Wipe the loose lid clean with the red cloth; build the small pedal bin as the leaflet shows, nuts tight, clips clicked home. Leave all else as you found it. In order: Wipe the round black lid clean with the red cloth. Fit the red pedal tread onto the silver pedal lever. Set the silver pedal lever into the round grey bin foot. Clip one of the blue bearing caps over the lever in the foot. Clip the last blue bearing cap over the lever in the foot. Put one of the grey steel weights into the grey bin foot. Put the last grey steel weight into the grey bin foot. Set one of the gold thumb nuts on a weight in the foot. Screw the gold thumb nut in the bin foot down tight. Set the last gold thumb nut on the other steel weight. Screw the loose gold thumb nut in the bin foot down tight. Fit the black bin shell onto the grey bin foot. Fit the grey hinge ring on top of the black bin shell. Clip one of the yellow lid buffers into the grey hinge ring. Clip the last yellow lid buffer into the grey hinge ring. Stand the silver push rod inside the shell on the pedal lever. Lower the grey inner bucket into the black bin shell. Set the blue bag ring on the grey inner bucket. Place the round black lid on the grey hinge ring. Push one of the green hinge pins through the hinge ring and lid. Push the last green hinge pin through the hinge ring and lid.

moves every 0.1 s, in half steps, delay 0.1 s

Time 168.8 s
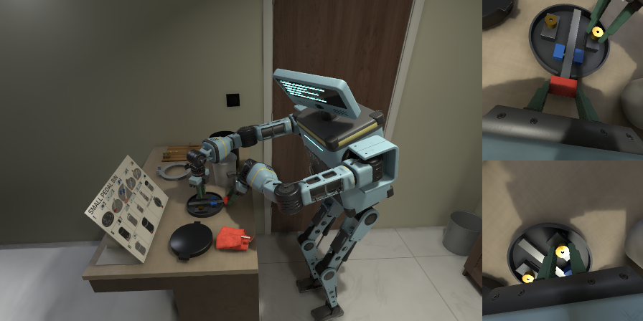C530 R442715537500600500553500585023e502658585 L476716528442581497493499600049e538664460

R500500500500618500500
R500500500500618500500
R500500500502620501500
R500500500502620501500e500510500
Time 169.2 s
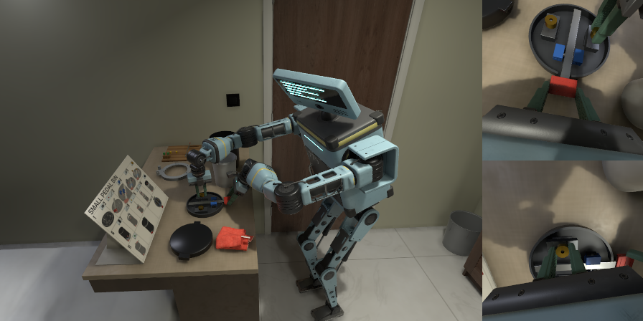C530 R442715537500600500599500513023e502658585 L476716528442581497493499600049e538664460

R500500500500618503500
R500500500499618502500
R500500500500618500500
R500500500502618501500
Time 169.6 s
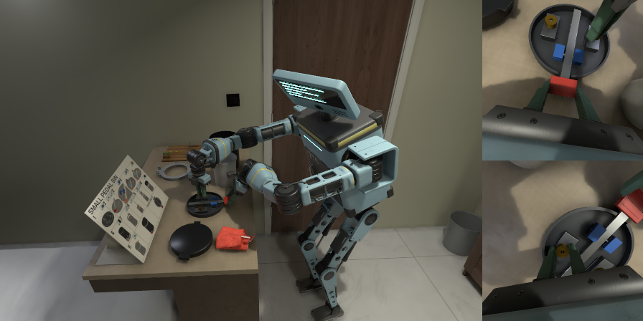C530 R442715537500600500572500431023e502660585 L476716528442581497493499600049e538664460

R500500500502618501500
R500500500502618501500
R500498500502618501500
R500498500502618501500
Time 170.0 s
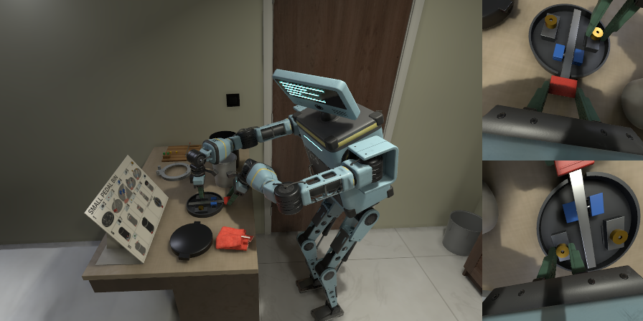C530 R442715537500600500492500400023e503661585 L476716528442581497493499600049e538664460

R500498500502618501500
R500498500502618501500
R500498500502618501500
R500498500500618500500
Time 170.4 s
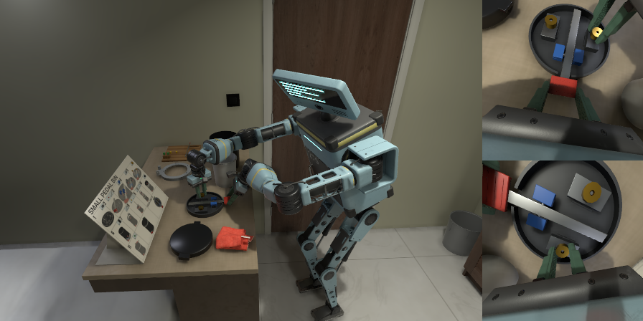C530 R442715537500600500412500453023e503662585 L476716528442581497493499600049e538664460

R500498500500618500500e505510494
R500498500500618500500
R500498500499610502500
R500498500500570500500
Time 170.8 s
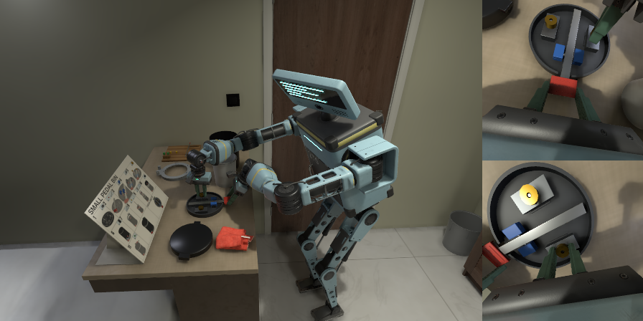C530 R442715537500600501404500528023e503663584 L476716528442581497493499600049e538664460

hold
hold
hold
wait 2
R500496500
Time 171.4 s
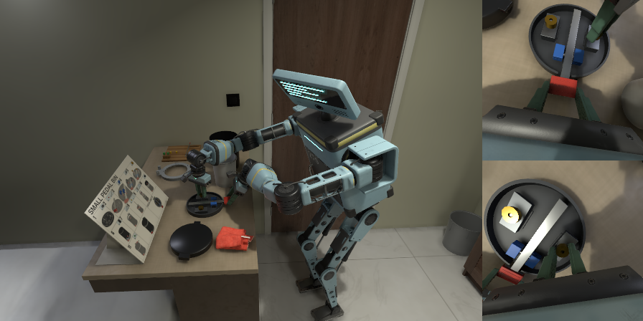C530 R442715537500600501417500556023e503664583 L476716528442581497493499600049e538664460

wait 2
R500496500500494500510
R500496500500482500508
R502500501500444500500
R502504501500404500500
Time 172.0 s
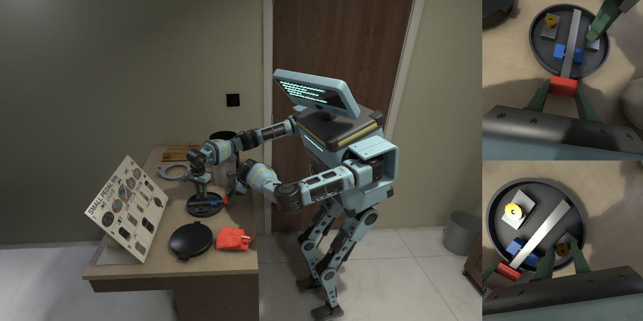C530 R442714537500600500411500546031e503663583 L476716528442581497493499600049e538664460

R500502500500386500500
R500500500500382500500
R500500500501382498500
R500502500501382498500
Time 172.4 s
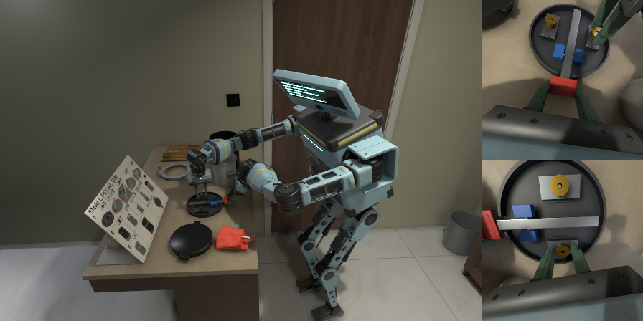C530 R442715537500600500407500464031e503662584 L476716528442581497493499600049e538664460

R500500500500382500500
R500500500500382500500
R500500500500382500500
R500500500498382499500
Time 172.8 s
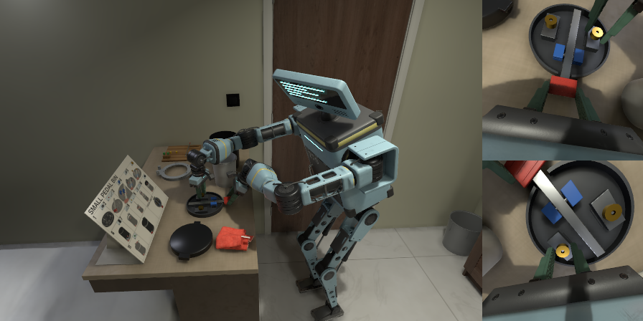C530 R442715537500600501469501405031e503661585 L476716528442581497493499600049e538664460

R500500500500382500500
R500500500500384500500
R500500500501382498500
R500498500501382498500
